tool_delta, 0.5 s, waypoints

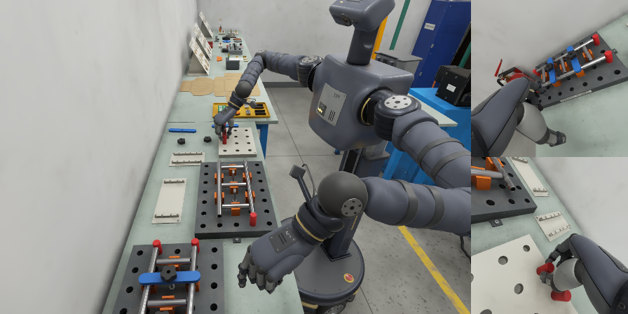R -41 592 1012, 0 100 0, -85 0 -53, 5, tips 16 32 124, 16 62 125, 7 44 72, -10 40 63, -21 39 57. L 64 472 283, 0 100 0, 95 0 30, 54, tips 15 0 124, 15 -94 126, 6 -43 74, -10 -40 66, -22 -39 59. Base. Camera 1504, 1 57 82, 100 -1 0

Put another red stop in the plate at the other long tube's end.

R507504442500500500495t501515496i502486495m500500494r500501494l500501495 L500500500500500500499t500500500i500500500m500500499r500500500l500500499 B500500500
